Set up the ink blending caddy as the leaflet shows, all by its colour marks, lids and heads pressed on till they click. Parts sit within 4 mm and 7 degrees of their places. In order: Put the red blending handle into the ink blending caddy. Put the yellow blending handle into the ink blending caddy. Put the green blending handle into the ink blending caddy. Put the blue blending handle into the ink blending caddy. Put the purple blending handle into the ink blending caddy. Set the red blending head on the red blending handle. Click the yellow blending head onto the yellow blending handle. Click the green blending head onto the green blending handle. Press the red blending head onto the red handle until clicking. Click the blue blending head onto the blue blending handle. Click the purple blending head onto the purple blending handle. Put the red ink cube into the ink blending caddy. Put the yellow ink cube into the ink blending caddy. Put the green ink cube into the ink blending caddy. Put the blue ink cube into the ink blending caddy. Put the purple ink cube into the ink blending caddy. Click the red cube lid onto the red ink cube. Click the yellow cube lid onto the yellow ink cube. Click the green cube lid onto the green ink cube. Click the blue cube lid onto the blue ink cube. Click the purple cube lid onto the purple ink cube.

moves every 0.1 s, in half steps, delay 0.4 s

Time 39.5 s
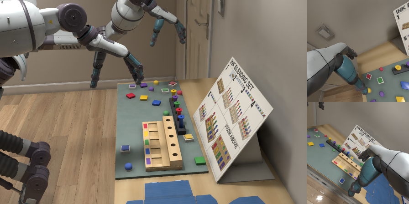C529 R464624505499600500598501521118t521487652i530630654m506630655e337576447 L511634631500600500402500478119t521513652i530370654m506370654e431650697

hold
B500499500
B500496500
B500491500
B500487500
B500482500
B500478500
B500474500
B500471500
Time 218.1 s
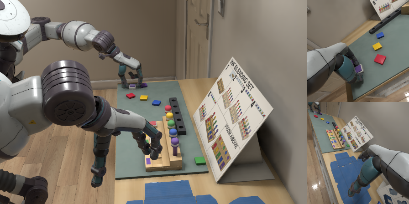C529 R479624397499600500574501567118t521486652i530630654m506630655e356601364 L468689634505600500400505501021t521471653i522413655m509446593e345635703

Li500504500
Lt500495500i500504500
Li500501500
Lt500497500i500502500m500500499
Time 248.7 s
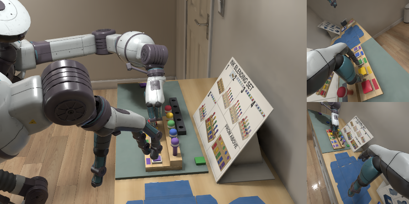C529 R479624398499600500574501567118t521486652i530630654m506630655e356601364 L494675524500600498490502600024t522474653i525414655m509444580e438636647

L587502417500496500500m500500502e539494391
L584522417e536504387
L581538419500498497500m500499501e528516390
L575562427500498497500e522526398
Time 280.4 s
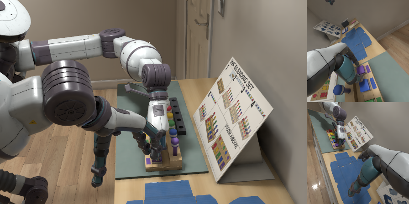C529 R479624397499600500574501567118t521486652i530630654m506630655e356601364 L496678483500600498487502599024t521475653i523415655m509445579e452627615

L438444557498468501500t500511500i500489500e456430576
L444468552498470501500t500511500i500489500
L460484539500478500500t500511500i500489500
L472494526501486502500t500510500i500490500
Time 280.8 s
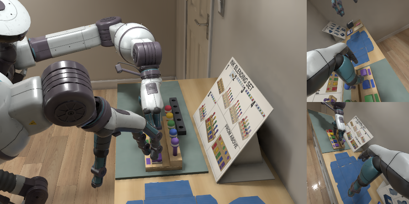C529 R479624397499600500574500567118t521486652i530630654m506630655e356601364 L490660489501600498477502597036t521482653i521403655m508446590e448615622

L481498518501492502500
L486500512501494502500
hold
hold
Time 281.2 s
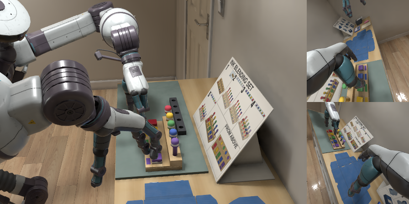C529 R478624397499600500574500567118t521486652i530630654m506630655e356601364 L479652499502600497458503591058t521496653i521388655m508446593e440603635

hold
L500500500
hold
hold
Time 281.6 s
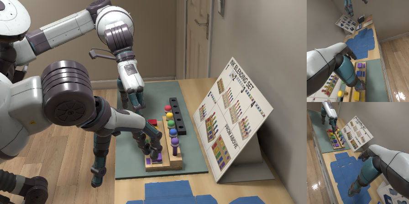C529 R479624397499600500574501567118t521486652i530630654m506630655e356601364 L476651502501600498453503588068t521502653i521382655m508446593e438602638

hold
hold
hold
hold
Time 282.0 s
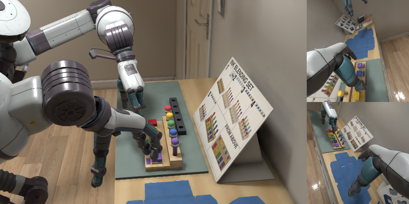C529 R479624397499600500574501567118t521486652i530630654m506630655e356601364 L476651502501600498453502588068t521502653i521382655m508446593e438602638

hold
hold
hold
hold
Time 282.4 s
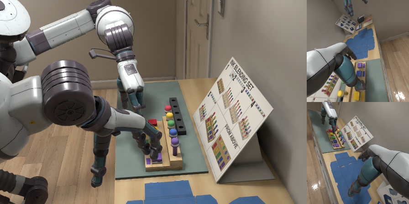C529 R479624397499600500574501567118t521486652i530630654m506630655e356601364 L476651502501600498453502588068t521502653i521382655m508446593e438602638

done
